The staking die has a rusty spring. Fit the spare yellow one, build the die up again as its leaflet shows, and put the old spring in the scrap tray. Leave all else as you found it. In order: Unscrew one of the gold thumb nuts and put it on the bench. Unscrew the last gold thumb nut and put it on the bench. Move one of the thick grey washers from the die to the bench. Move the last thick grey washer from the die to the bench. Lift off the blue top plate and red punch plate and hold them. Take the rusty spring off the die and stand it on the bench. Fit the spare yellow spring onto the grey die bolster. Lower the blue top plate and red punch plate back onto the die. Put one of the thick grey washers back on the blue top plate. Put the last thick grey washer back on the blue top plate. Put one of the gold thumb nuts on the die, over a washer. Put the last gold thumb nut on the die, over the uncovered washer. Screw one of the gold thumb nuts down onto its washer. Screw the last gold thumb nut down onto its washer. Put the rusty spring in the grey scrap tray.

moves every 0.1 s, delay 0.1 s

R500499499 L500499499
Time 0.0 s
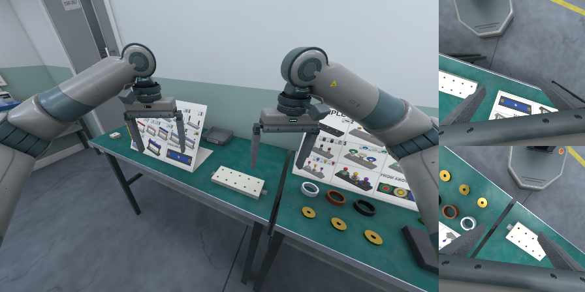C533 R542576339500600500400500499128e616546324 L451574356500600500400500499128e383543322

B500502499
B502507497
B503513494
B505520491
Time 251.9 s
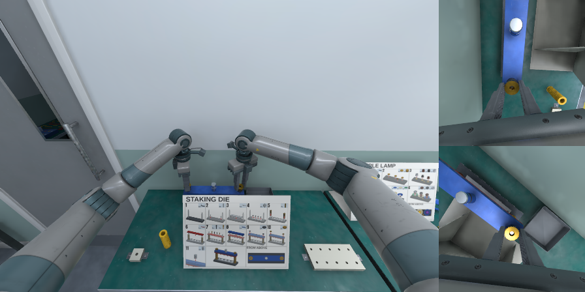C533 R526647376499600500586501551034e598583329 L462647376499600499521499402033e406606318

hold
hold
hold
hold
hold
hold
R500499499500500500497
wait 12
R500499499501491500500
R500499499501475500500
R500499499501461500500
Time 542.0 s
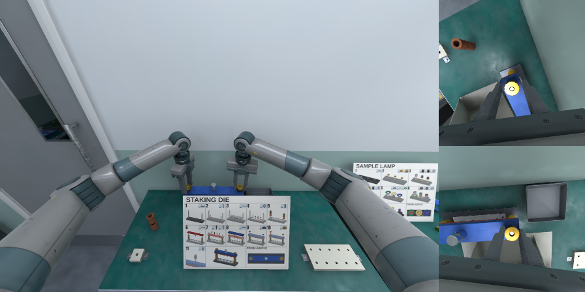C533 R526649376500600500596500471032e595592328 L461649376500600500526500597050e398595320

R500499499500549500500
R500499499500548500500
R500499499501548500500
R500499499501548500500
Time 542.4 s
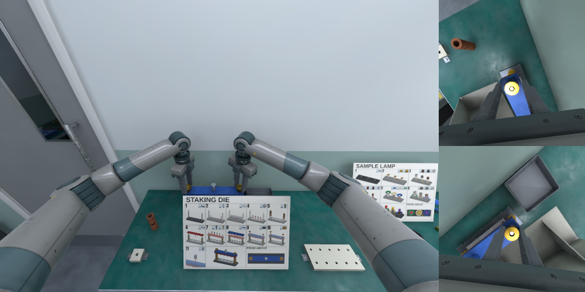C533 R526649376500600500563500422032e594596327 L461649376500600500526500597050e398595320

R500499499501549500500
R500499499501549500500
R500499499501540500500
R500499499501523500500
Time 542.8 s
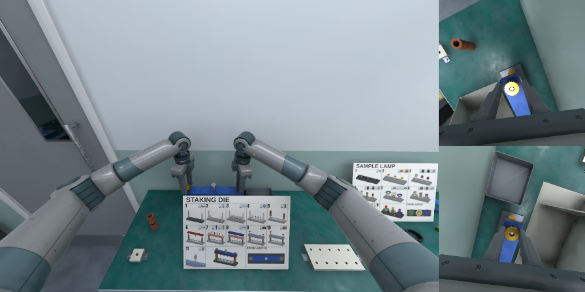C533 R526649376500600500508500400032e592599326 L461650376500600500526500597050e398595320

hold
hold
hold
R500499499500500500518
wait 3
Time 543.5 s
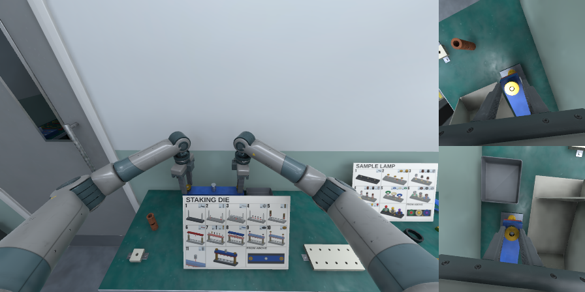C533 R526649376500600500495500400032e592601326 L461649376500600500526500597050e398595320

hold
hold
hold
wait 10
R500499499500493500500
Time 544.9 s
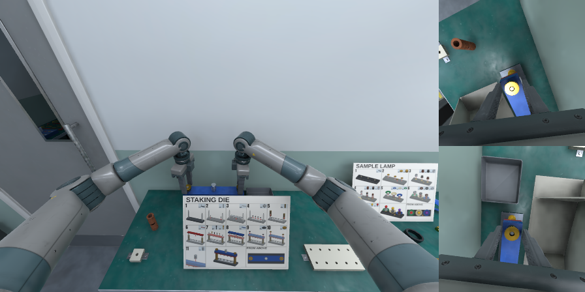C533 R526649376500600500495500400050e592601326 L461649376500600500526500597050e398595320

R501499498500481500500
R501499498500470500500
R501499499500464500500
R500499499500463500500
